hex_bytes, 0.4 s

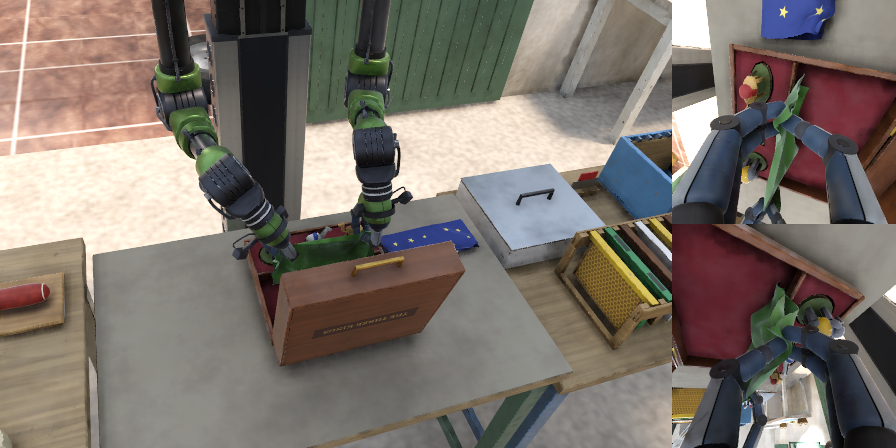R -38 875 779, 21 92 32, -75 -6 66, 0, tips 0 -5 142, 12 7 144, -12 6 144. L 136 875 837, -8 97 24, 37 25 -90, 0, tips 0 4 142, 12 -7 145, -12 -7 144. Base. Camera 985, 6 71 70, 100 -9 0

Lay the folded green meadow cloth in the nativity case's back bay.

89F6E37E780E7F5852FFF8008008008008008008008008007D794E7EA800800800FFF800800800800800800800800800800800800
